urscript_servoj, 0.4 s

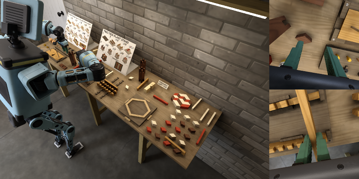R joints 107 38 -99 117 -95 82 -100, 404 -140 83, 0 1 -100, -1 -100 -1, 11. L joints 123 49 -113 109 -85 76 57, 463 251 114, 0 0 -100, 0 100 0, 44. Torso joints 469. Base. Camera -152 -1156 1076, 51 44 -74, 65 -76 0
servoj([1.8646, 0.6670, -1.7207, 2.0471, -1.6605, 1.4249, -1.7407]) # right
rq_move(230) # right
servoj([2.1419, 0.8566, -1.9743, 1.8958, -1.4819, 1.3178, 0.9901]) # left
rq_move(152) # left
set_torso([0.469])
set_base([0.000, 0.000, 0.0000])

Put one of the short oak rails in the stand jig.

servoj([1.8323, 0.6574, -1.7376, 2.0254, -1.6975, 1.4017, -1.7464]) # right
rq_move(255) # right
